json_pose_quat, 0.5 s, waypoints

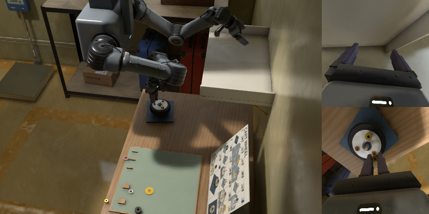R 203 46 109, 0 0 -100, -43 -90 0, 17. L 662 243 462, 59 38 -71, -22 92 31, 94. Base. Camera 529 -1406 1459, -14 71 -69, 98 18 -2
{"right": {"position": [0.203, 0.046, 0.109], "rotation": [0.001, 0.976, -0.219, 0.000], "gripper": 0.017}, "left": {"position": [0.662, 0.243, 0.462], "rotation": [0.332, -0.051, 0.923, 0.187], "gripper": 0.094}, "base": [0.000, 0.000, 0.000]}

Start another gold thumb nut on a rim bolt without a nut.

{"right": {"position": [0.205, 0.050, 0.090], "gripper": 0.009}}
